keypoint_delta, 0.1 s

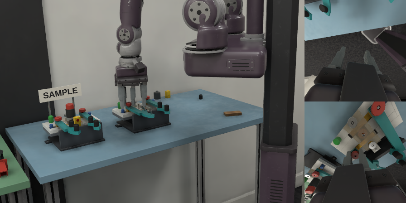R -114 427 1511, -1 100 1, 100 1 -7, 24. L -78 347 1213, -1 100 1, 98 1 18, 60. Base. Camera 527, -1 27 96, 100 5 0

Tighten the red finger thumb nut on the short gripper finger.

R500500500526500506472500491 L500500500 B500500500
